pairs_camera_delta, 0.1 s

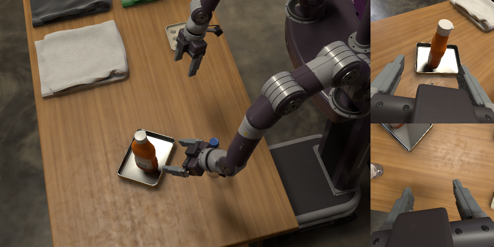R 0 -195 1763, -21 65 73, -57 -69 45, 70. L -30 100 1644, -73 -4 69, 47 -76 45, 94. Camera 1668, -5 -53 -85

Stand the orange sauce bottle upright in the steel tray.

L: position x=+7 y=+0 z=-18 rotation rx=-0.2 ry=-0.3 rz=-1.1
